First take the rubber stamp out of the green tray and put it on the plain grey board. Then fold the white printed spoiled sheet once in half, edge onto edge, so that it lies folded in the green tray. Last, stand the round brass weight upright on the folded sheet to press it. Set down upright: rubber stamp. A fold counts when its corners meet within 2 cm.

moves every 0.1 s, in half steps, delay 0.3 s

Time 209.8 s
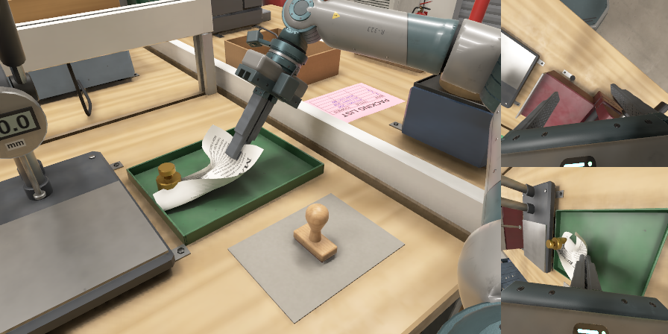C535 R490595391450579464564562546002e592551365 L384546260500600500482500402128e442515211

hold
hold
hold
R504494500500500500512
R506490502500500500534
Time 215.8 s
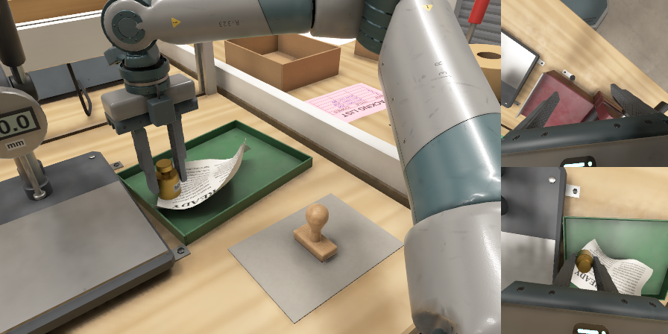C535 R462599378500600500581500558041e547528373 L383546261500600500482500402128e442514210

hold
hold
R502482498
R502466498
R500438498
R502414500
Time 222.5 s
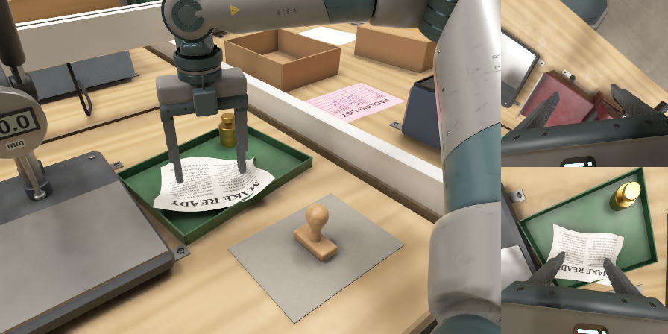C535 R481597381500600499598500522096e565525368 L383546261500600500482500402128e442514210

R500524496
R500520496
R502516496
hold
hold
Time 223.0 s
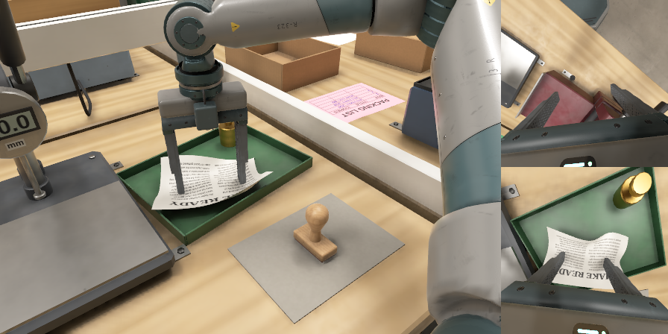C535 R480602381499600499598501521096e565527369 L383546260500600500482500402128e442514210

R502506498500500498500
hold
hold
hold
R502504498500500502495
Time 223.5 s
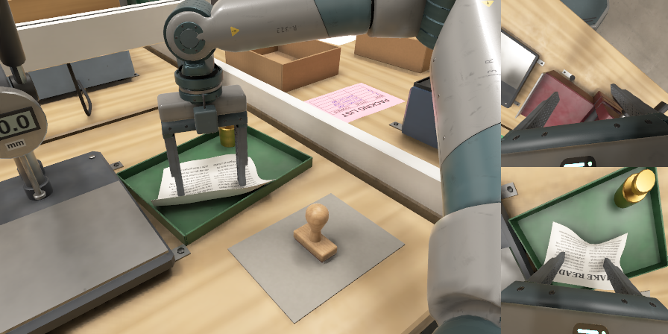C535 R480603380500600500598500522096e565527369 L383546260500600500482500402128e442514210

hold
R502504498500500502494
hold
R502506498500500500496
hold
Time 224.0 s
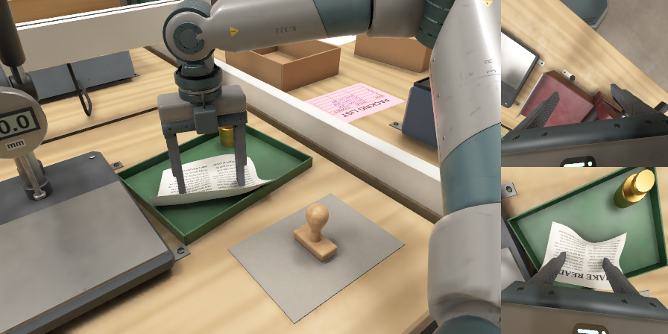C535 R481603380500600500598500521087e565527369 L383546260500600500482500402128e442514210

hold
hold
R502506500500514500497e498510504
R502506502500528500500
R502506502500536500500
R504506502500538500500
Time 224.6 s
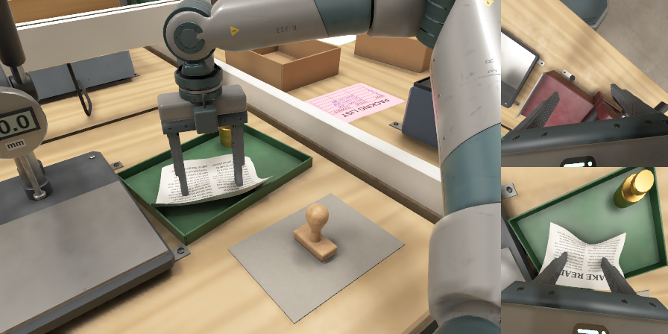C535 R481603380500600500598500521084e565527369 L383546260500600500482500402128e442514210

R504506502500534500497 Le498496494
R504506502500534500500
R504506504500538500500
R504504508500544500497
R504504510500548500500
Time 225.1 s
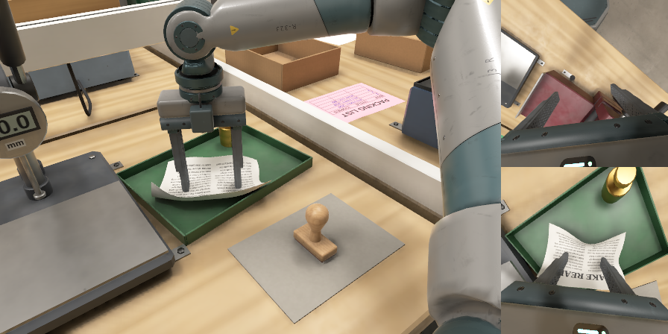C535 R481603381500600500600500502080e565526369 L383546260500600500482500402128e443515211

R503504512500552500497
R501502512500552500500
R499502512500552500497
R499502512500552500500
R497502514500552500500
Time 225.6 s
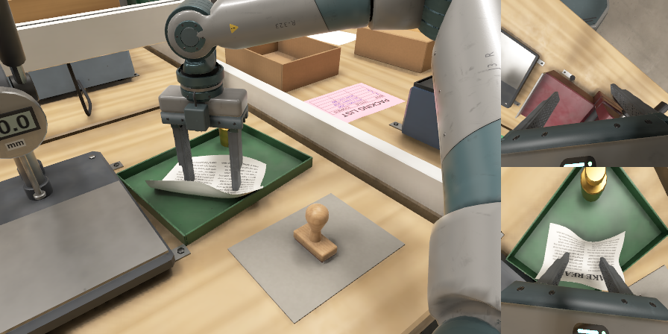C535 R481603383500600500596500471075e564523368 L383546260500600500482500402128e442514210

R497502514500552500500
R495502516500552500497
R493498514500548500500
R493492512500542500495
R496482510500530500500
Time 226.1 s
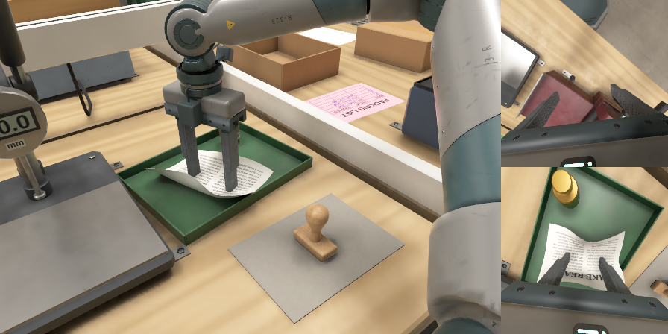C535 R480603386500600500582500443072e562521367 L383546260500600500482500402128e442514210

R496470508500516500495
R492462510
R489462514502500500495
R485464517
R483466517500496500496e478504505
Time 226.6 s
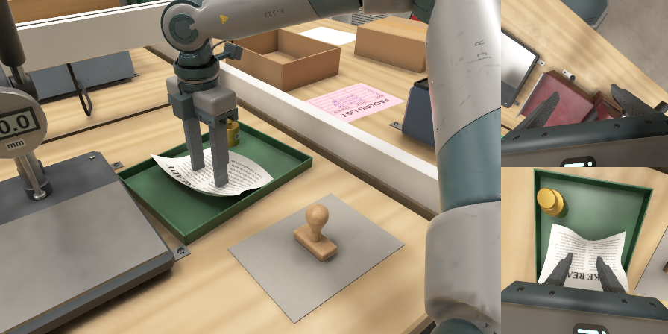C535 R479602388500600500566500425059e560518366 L383546261500600500482500402128e442514210

R483466517e478504505 Le500504502
R485468515e478504505
R489476512 Le498498494
hold
hold
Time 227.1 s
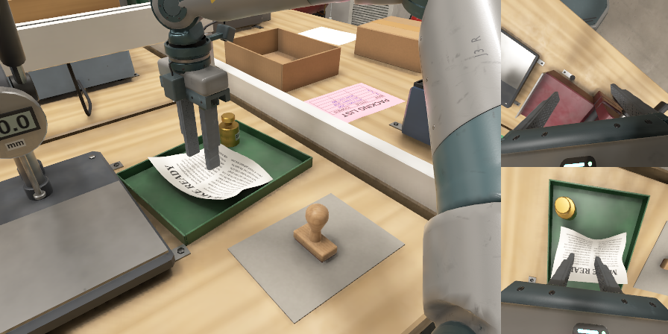C535 R476595392500600500566500425050e557517366 L383546260500600500482500402128e443515211

hold
hold
hold
R488498503502500500490
R474500507502500500480
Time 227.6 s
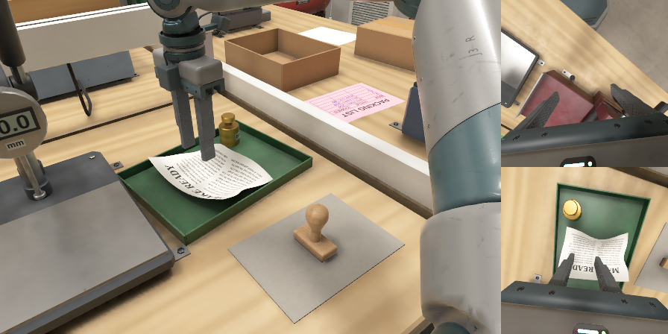C535 R474593393500600500567500425050e555516366 L383546260500600500482500402128e442514210

R461502512
R455506514500500500492
R455510516
R459516514
R470524509
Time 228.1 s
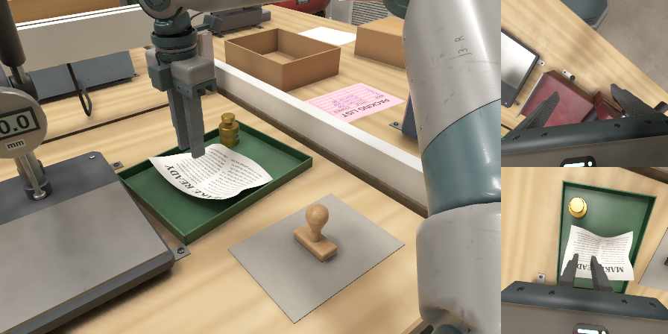C535 R470593395500600500567500425022e552516367 L383546260500600500482500402128e442514210

R482530505
R492532502
R496530500
R498526498
R500524498
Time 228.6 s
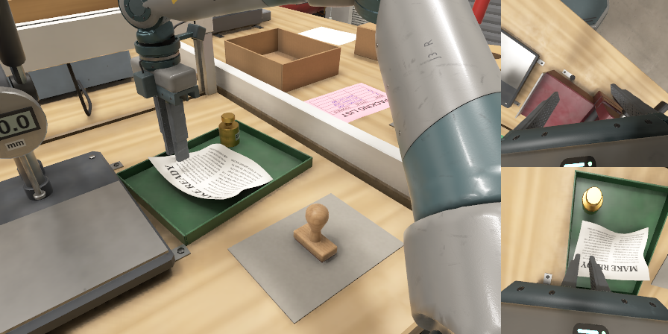C535 R464597397501600500567499425022e543517368 L383546261500600500482500402128e442514210

R502520494
R506518492
R513512489
R517506487
R517502487
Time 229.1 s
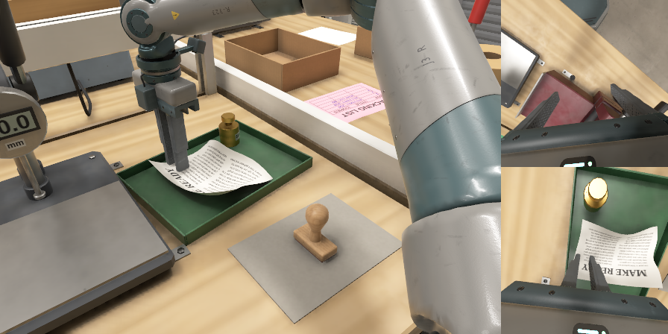C535 R463603397500600500567500425022e542519369 L383546261500600500482500402128e442514210

hold
hold
R504502496500500500500
hold
hold
